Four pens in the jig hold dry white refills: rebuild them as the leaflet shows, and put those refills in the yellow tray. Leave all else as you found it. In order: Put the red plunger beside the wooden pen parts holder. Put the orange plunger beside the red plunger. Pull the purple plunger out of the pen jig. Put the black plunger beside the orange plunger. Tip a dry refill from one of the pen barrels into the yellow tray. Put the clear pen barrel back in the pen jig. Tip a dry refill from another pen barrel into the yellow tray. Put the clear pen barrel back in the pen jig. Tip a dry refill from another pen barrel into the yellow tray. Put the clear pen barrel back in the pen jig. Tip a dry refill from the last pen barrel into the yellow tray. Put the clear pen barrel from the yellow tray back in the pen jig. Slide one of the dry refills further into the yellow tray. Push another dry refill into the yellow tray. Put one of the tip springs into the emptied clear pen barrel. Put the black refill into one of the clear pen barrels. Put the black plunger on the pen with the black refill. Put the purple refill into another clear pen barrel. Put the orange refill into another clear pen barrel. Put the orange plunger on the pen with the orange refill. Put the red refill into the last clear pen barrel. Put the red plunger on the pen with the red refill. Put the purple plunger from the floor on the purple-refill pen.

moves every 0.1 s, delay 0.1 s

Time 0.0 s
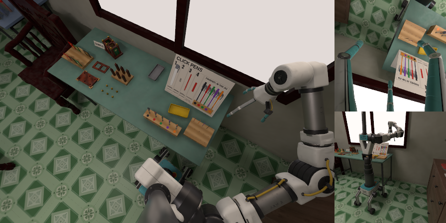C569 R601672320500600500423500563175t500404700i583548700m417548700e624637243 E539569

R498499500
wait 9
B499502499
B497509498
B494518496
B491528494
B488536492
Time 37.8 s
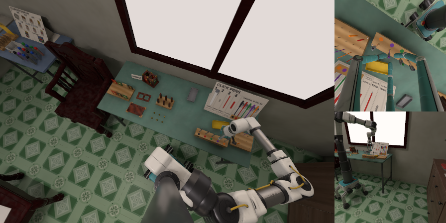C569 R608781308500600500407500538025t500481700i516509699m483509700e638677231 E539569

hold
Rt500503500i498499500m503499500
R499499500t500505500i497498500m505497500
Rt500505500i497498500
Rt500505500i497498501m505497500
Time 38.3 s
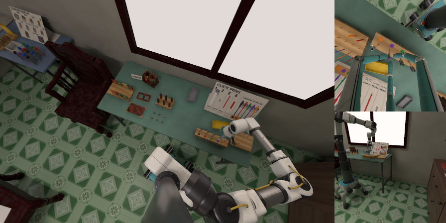C569 R608782308500600500407500538018t500485700i514508699m487508700e638678231 E539569

Rt500505500i497498501m505497500
Rt500505500i496498500m505497500
Rt500505500i495497500m505497500
Rt500505500i495497500m505497500
Rt500501500i495497500m501500500
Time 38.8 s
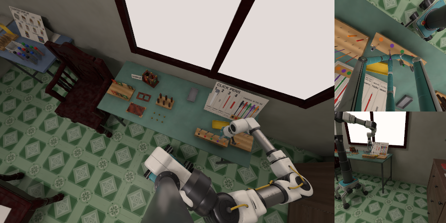C569 R608782308500600500407500538004t500492700i508505700m493504700e638678231 E539569

Rt500502499i497499499m503498499
Rt500507497i493496496m509495496
Rt500509497i492495496m511493495
hold
hold
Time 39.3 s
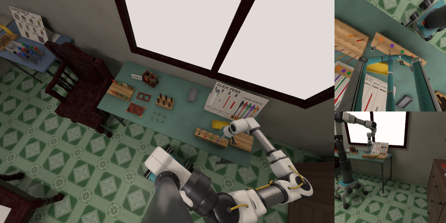C569 R608782308500600500407500538002t500493699i507504699m495504700e638678231 E539569

R501499499m509494496
R505499498
R508499497e502496494
R508499497
hold
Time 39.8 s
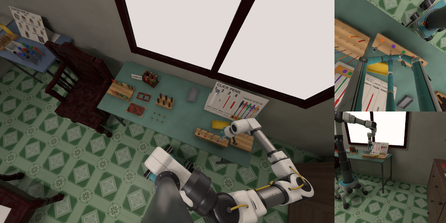C569 R610782308500600500407500538002t500493700i507504699m495504700e638678230 E539569

R502498499m509492496
R501497499i490492495m510490495
R501496499t500508497i489492495m512490494
R500494499i487491494m513490493
R500493499
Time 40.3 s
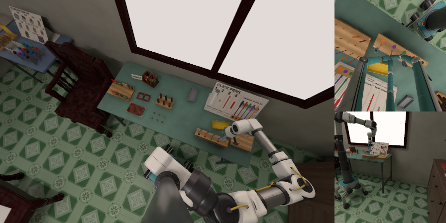C569 R611782307500600500407500538001t500494699i507505700m494504700e639677229 E539569

R498492500t500508497i488491495m513491494
R497493501
R496492501i490492495m512495496
R497489501i489491495m511496496
R498484500t500504499i493493497m508499498
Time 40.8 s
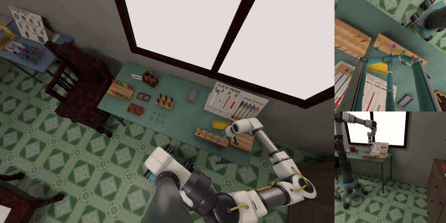C569 R610780308500600500407500538000t500495699i505504699m496500699e639676229 E539569

R499481499i493493497m508500498
R500485499t500505498
R499491499i492497497m507496497
Ri490497496
Ri489497496
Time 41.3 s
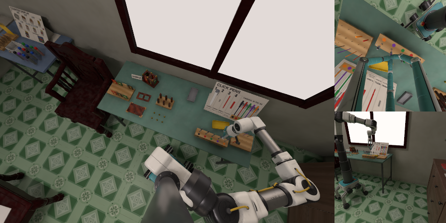C569 R610774308500600500407500538000t500496699i507502699m497501699e640673229 E539569

hold
hold
hold
R500494501i491492496m510498497
R501487501i492490496
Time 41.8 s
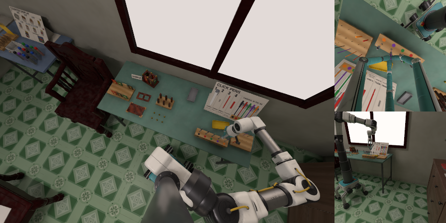C569 R610774308500600500407500538000t500494699i505507700m495499699e640673229 E539569

R505477500
R511471497t500507498i492489495m511499496
R529473492i491489495m512500496
R547481485t500507497m510496496e505485471
R561490481i491494496m505495497
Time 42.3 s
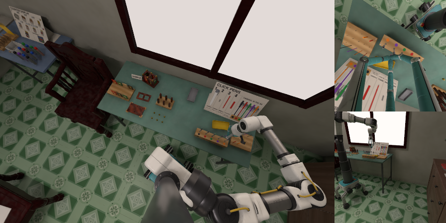C569 R617765306500600500407500538000t500495699i506502699m500502698e641669225 E539569

R566495480m503495498
R566502480
R564510481t500506498i492497497m505497497
R558524483t500507498i490497497m508495497
R550537485t500508498i489497496m509494496
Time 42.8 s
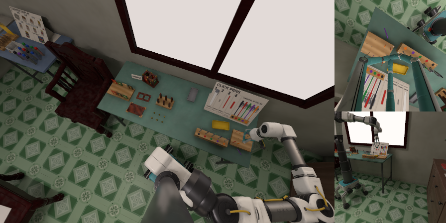C569 R644766298500600500407500538000t500495699i506501699m498502699e642667214 E539569

R536549489t500509497i487495495m511493495
R523554493
R510548497
R503536499
R499521500
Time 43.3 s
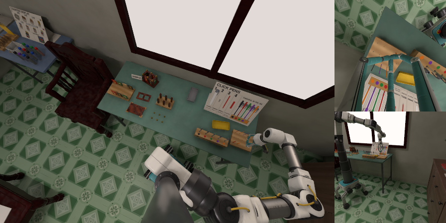C569 R657786295499600500407500538000t500495699i506501699m498503699e640675215 E539569

R499510499
R498503499
hold
hold
hold
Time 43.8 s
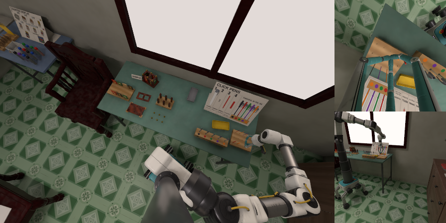C569 R657791295500600500407500538000t500495699i506501699m498503699e639678217 E539569

hold
hold
hold
hold
hold
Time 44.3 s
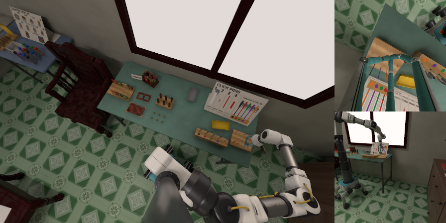C569 R657791295500600500407500538000t500495699i506501699m498503699e639678217 E539569

R499496500
R498486500t500507497i490496496m508493496e502492498
R495473501t500498499i499501498m498499498
R483462505t500488500i507507500m488505500
R468458510t500487501i510508501m486506501
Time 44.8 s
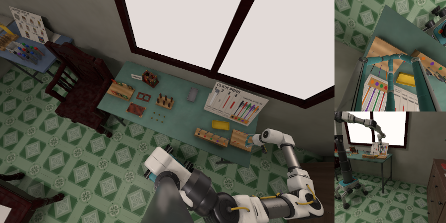C569 R657786295500600500408500538000t500493698i507502699m496504698e639675216 E539569

R451464516t500490501i509506501
R440473520
R433484522
R431491522
R430496523e498503529
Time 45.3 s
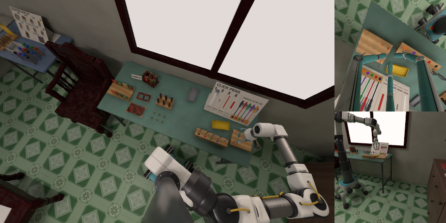C569 R635774302501600500407500538025t500481699i517510699m484509699e641671218 E539569

R430498522
R430498523
R431498523
R431499522
R432500522
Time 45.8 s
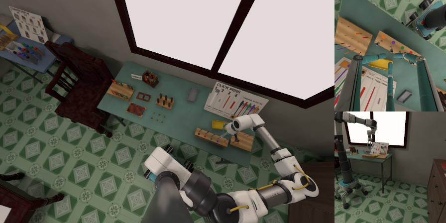C569 R606773312501600500408501538025t500481699i517510699m484509699e639673232 E539569

R433500521e485509543
R436501520
R439503519
R444506518
R456512514
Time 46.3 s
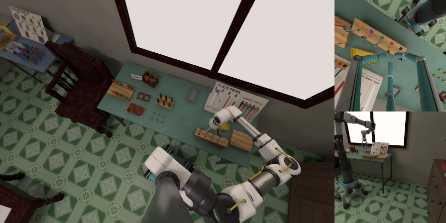C569 R580774321500600500408500538025t500481699i517510699m484509699e632678251 E539569

R469518510
R483521504
R492519501
R498512500
hold
